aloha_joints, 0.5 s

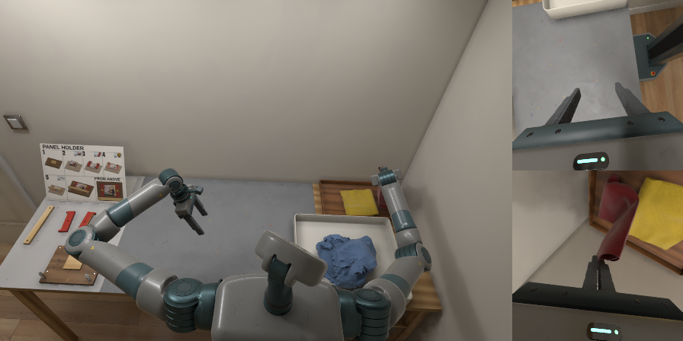R joints 53 40 -34 70 -156 61 3, 881 -540 202, 74 -29 -61, 0 90 -43, 4. L joints 67 64 -59 118 -82 88 -37, 510 290 245, 1 -34 -94, -100 -1 0, 84. Torso joints 761. Base. Camera -293 46 1349, 71 3 -70, 5 -100 2
[1.176, 1.117, -1.022, 2.067, -1.426, 1.537, -0.641, 0.66, 0.927, 0.698, -0.589, 1.221, -2.729, 1.063, 0.053, 0.03, 0.761, 0.000, 0.000, 0.000]

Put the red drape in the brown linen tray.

[1.176, 1.117, -1.022, 2.067, -1.426, 1.537, -0.641, 0.66, 0.876, 0.649, -0.625, 1.241, -2.848, 1.060, 0.135, 0.00, 0.761, 0.000, 0.000, 0.000]
